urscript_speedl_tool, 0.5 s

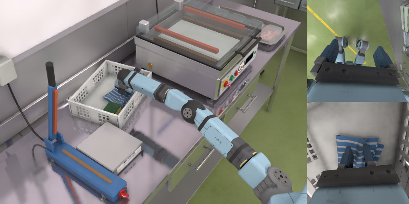R -139 1186 1424, -7 89 44, 90 25 -37, 28. L -30 1111 435, 0 100 0, -15 0 99, 94. Camera 2071, 1 66 75, 100 -1 0

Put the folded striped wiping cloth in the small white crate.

speedl(in_tool([-0.001, 0.009, 0.004, -0.07, 0.03, -0.02]), a=5) # right
rq_move(224) # right
speedl(in_tool([0.000, 0.000, 0.000, 0.00, 0.00, 0.00]), a=5) # left
rq_move(0) # left
